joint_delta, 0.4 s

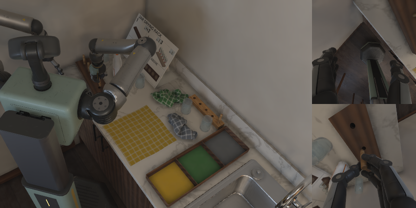R joints 108 21 -113 112 -63 -5 66, 518 -35 1027, 25 11 -96, -40 92 0, 0, tips 0 -10 145, 23 3 146, 0 7 146, -23 -2 145. L joints 140 37 -139 128 -56 21 -100, 432 221 1094, 0 0 -100, 0 -100 0, 126, tips 0 76 145, 23 -74 147, 0 -74 147, -23 -74 147. Torso joints 815. Base. Camera -668 -554 2320, 64 9 -76, 22 -97 8

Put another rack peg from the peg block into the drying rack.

R494488504457493550477500t500505498i500495498m500496498r500500500 B500500500
